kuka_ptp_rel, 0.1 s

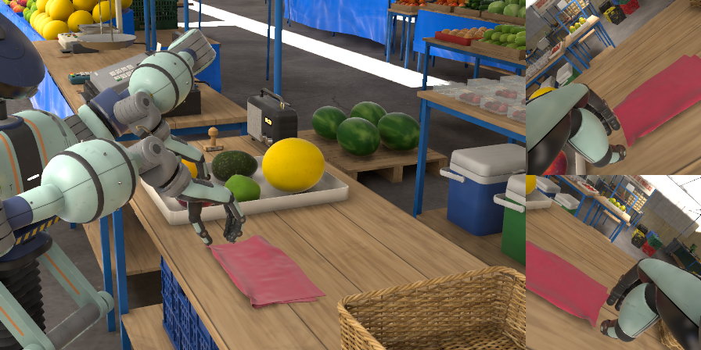R joints 105 32 -89 111 -106 57 -136, 525 21 1014, 12 12 -99, 72 68 16, 23, tips 15 28 125, 21 66 126, 4 66 126, -12 66 121. L joints 136 42 -107 141 97 -102 134, 367 193 1015, -1 1 -100, -72 -69 0, 23, tips 15 -28 124, 21 -66 125, 4 -66 125, -12 -66 122. Torso joints 294. Camera 1058 -1045 1554, -36 87 -33, 92 39 1

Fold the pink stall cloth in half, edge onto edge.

R: PTP_REL {A1 -1.13, A2 -1.85, A3 -0.61, A4 -2.36, A5 -1.08, A6 -0.83, A7 -0.38}
R: GRIP(20.9)
R: SET_thumb({thumb_x -0.2, thumb_y 2.8, thumb_z 0.3})
R: SET_index({index_x -0.2, index_y -0.9, index_z 0.2})
R: SET_ring({ring_x 0.7, ring_y -2.4, ring_z 0.0})
L: PTP_REL {A1 -1.39, A2 1.53, A3 -1.51, A4 0.05, A5 -2.98, A6 0.38, A7 -1.14}
L: GRIP(22.3)
L: SET_thumb({thumb_x 0.0, thumb_y -0.9, thumb_z 0.0})
L: SET_ring({ring_x 0.0, ring_y 1.5, ring_z -0.2})
